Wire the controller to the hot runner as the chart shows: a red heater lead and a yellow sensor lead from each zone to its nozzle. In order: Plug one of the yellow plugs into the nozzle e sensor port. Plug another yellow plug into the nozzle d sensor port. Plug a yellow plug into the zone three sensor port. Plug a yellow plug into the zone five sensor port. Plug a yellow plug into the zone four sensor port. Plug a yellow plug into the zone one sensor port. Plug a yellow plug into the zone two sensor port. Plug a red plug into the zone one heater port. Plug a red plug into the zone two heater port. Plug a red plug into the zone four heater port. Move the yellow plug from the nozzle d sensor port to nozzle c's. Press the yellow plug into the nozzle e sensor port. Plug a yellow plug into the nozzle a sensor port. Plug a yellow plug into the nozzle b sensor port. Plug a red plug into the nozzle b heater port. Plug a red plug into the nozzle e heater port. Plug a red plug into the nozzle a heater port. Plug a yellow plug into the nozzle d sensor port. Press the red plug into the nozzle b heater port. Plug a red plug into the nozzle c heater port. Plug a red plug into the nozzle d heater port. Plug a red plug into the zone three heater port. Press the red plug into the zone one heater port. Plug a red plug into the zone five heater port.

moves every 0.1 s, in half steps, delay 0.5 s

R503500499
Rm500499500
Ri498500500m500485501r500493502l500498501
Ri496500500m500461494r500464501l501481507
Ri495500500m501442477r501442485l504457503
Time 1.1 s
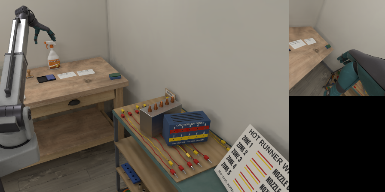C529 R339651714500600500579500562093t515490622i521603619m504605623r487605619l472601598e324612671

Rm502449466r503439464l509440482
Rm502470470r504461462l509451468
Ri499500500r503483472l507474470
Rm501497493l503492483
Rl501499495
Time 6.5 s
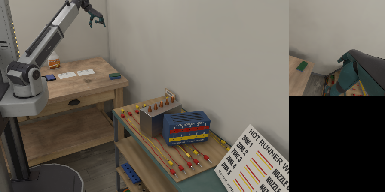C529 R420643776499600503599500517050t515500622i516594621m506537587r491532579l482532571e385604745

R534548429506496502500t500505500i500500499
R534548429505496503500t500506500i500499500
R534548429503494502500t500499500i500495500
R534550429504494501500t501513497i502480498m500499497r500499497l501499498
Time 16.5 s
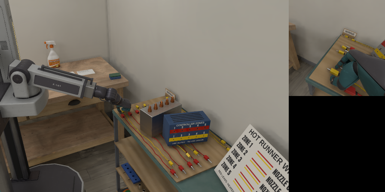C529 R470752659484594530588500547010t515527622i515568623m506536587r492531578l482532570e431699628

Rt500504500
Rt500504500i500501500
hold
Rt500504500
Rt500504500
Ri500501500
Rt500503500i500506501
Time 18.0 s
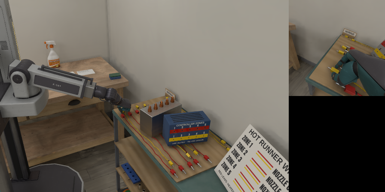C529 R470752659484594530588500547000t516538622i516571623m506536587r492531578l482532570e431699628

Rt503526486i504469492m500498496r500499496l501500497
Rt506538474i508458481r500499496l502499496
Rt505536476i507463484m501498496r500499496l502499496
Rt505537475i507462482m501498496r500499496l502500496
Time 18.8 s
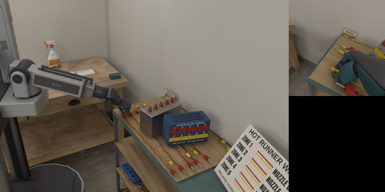C529 R470752659484594530588500547000t516542622i516563622m506536586r492530575l482531567e431699628

R511478495502508501500t506540471i509458479m500498496r500499496
R518460491501516503500m501498496r500499496
R524460490499524502500i509457478m501499496r500500496l500500498
R526468491500532500500
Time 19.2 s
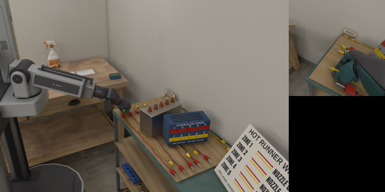C529 R470752659484594530588500547000t517542622i516563622m506536584r492529571l483530562e431699628

R527476492500534500500m500499496
R524482492500534500500
R524486492500534500500m500499496r500501498
R522488493501534498500t505539472m500499496
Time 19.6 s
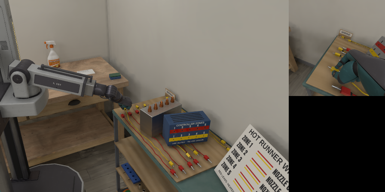C529 R473746658486594531592501540000t517543621i515564622m506535582r492528567l484531558e432695628

R521492495500534500500
R518494495498534499500m500499496
R515494496498534499500m501499496
R512494493500534500500
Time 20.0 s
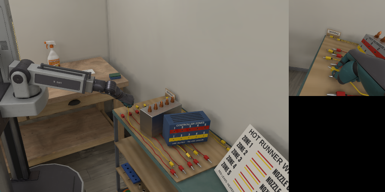C529 R478741656494594534599501515000t517543621i515564622m506535579r492528565l483531556e430690630

R510496492500536500500m500499496
R508498491500534500500
R508500491500534500500
R508500491500534500500m500499498
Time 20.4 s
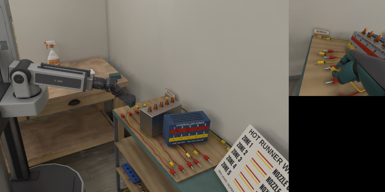C529 R483739655504594534599500489000t516543621i515564622m506534576r492529564l483531556e429689635

R508498491499534502500
R507498493499534502500
R507498493498536499500
R507498493498536499500
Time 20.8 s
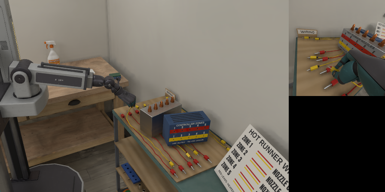C529 R485738653512594533593501464000t516543621i515564622m507534572r492529564l483531556e428688640

R507498493500534500500
R507500493500534500500
R506500494500534500500
R506500494500534500500
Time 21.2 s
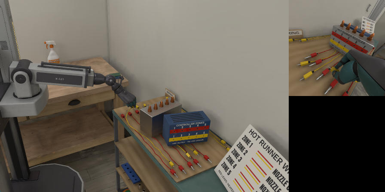C529 R486738652519594529583501444000t516543621i515564622m507533571r492529564l483531556e428687645

R505500496499534502500
R505500496499534502500
R505500496500534500500
R505500496500532500500
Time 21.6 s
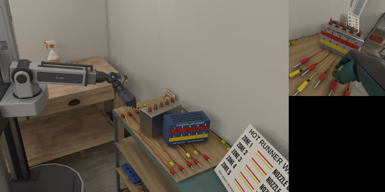C529 R488737650526594523565500424000t516543621i515564622m507533571r492529564l483531556e430687652

R505500496499526502500
R502502497499518502500
R501502498
R501500498500502500500
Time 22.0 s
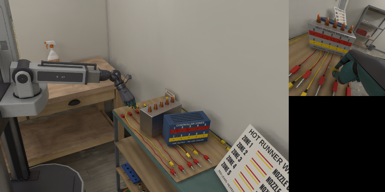C529 R489737649531594515543500410000t516543621i515564622m507533571r492529564l483531556e435687658

R503500499
hold
hold
R498500496502508501500
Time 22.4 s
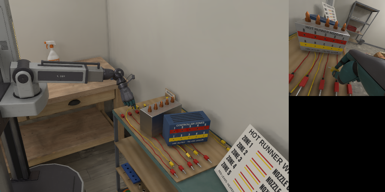C529 R490737648534594508523500403000t516543621i515564622m507533571r492529564l483531556e439687662

R496500495502516501500
R496502492499524502500
R496502488499530502500t507538473
R498504484500534500500
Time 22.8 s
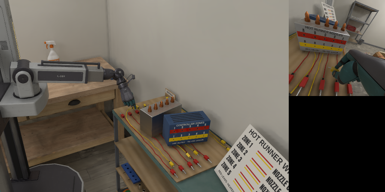C529 R490737648534594508523500403000t516543621i515564622m507533571r492529564l483531556e440688663

R501504484500534500500
R504504483499532502500
R506504480501532503500
R507504478502534501500
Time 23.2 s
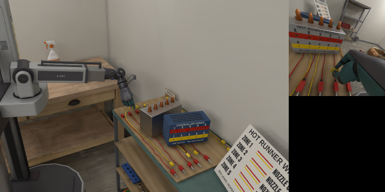C529 R489737647534594503509500400000t516543621i515564622m507533571r492529564l483531556e442688664

R508504477500534500500
R511504473500532500500
R512506472500532500500
R514506473499532502500
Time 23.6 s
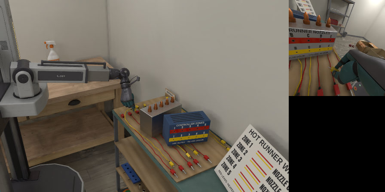C529 R489738643534594495484500401000t516543621i515564622m507533571r492529564l483531556e448688666

R516506472499532502500
R517506471500532500500
R519506469502532501500
R526506462502534501500
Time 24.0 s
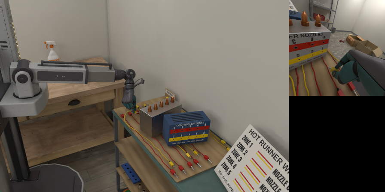C529 R490739638532594488462501407000t516543621i515564622m507533571r492529564l483531556e458689664

R532508456502532501500
R530506460502524501500
R522504471500516500500
R511502483499508502500
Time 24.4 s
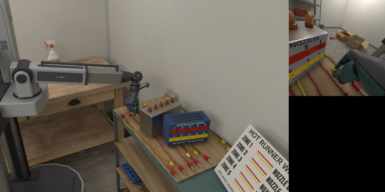C529 R493740631527594479438501421000t516543621i515564622m507533571r492529564l483531556e469691661

R504500493
R501500498500500500500
hold
hold
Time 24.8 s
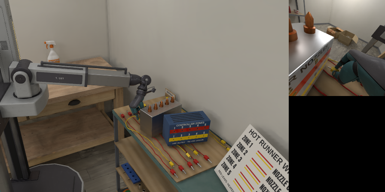C529 R499742623522594475423501436000t516543621i515564622m507533571r492529564l483531556e482692652

R503498499
R504496501
hold
R504500498
R503500495
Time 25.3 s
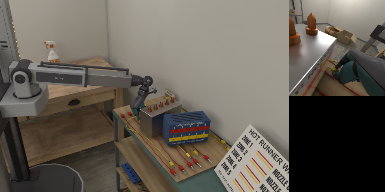C529 R500742622521594474421500438000t516543621i515564622m507533571r492529564l483531556e485692650

R503500495
R503500495
R503500495
R503500495
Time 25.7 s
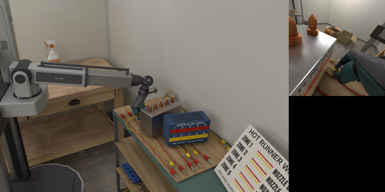C529 R500741622521594474421500438000t516543621i515564622m507533571r492529564l483531556e485692651

R503500495
R503500495
R503500495
R503500495
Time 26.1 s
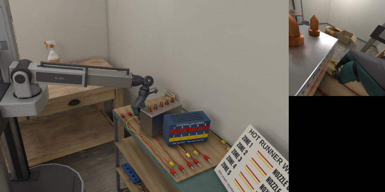C529 R501742621521594474422500438000t516543621i515564622m507533571r492529564l483531556e486692650

R504500493t507538474i509456477
R504502493
R506502494
R506500494
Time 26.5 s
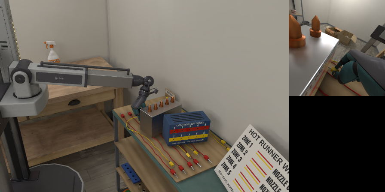C529 R501741620521594474422500438000t516543621i515564622m507533571r492529564l483531556e486692649

R504500493
R504502493
R506502492
R501500498
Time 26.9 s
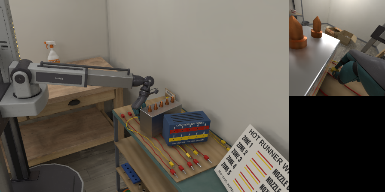C529 R502741620521594474421500438000t515543621i516564622m507533571r492529564l483531556e487692649

hold
hold
hold
hold
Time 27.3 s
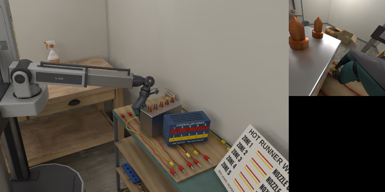C529 R502741619521594474421500438000t515543621i515564622m507533571r492529564l483531556e487692648

hold
hold
R504502498
R505502496
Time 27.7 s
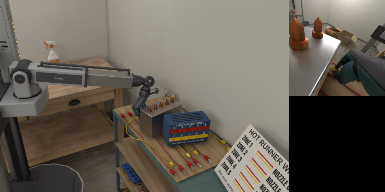C529 R502741619521594474421500438000t515543621i516564622m507533571r492529564l483531556e487692648

R504502493t509537474
R506502492
R507502493
R508502491
R508502491
R510502490
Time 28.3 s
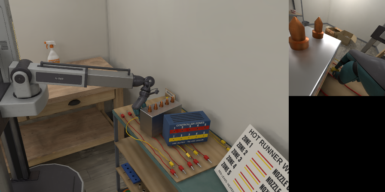C529 R502741619521594474421500438000t515543621i515564622m507533571r492529564l483531556e487692648

R510502490
R508502491
R507502490
R508502488
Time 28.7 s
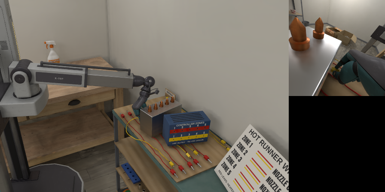C529 R503741619520594474421500438000t515543621i515564622m507533571r492529564l483531556e488692648

R511502488
R511502488
R511502488t508539472i509456478
R512502486
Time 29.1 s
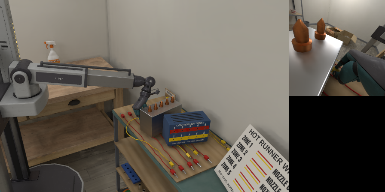C529 R503741618520594474421500438000t515543621i515564622m507533571r492529564l483531556e488692647

hold
hold
hold
R504502493
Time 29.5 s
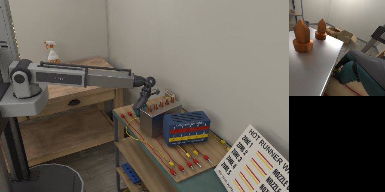C529 R503741618520595475421500438000t514544621i515564623m507533571r492529564l483531556e489692647

R501502496
R499502497
R500502500
R497502501
R497502501
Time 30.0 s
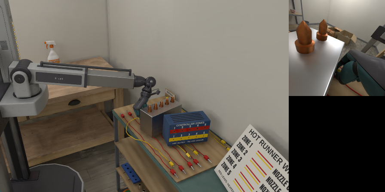C529 R504741617520595474421500439000t510544620i515565623m506533571r492529564l483531556e489692646

R498502499500500500500
Rt511539472
hold
hold
